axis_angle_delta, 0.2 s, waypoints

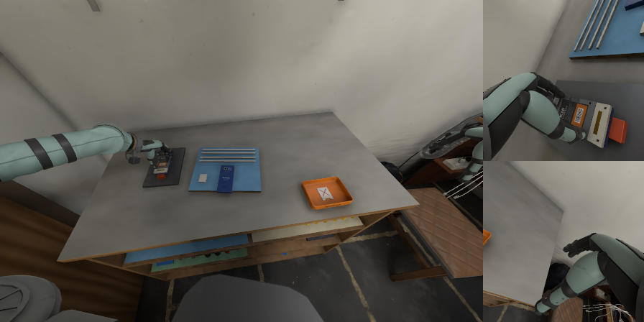R 460 -429 217, 0 0 -100, 100 0 0, 81, tips 13 -10 103, 18 89 104, 3 90 105. L 512 389 46, 0 0 -100, -93 37 0, 40, tips 13 -4 105, 13 -75 106, 5 -36 62. Base. Head 8 41. Camera 143 12 509, 65 11 -75, 15 -99 -2

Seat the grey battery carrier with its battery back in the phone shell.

right position: 0.0 0.0 0.1
left position: -0.1 0.1 0.6; rotation: 0.50 0.61 -0.61 0.3; gripper: 3.5; thumb: 0.0 -0.4 0.0; index: 0.1 0.4 0.0; middle: 0.0 0.0 -0.1
base: 0.0 0.0 0.0
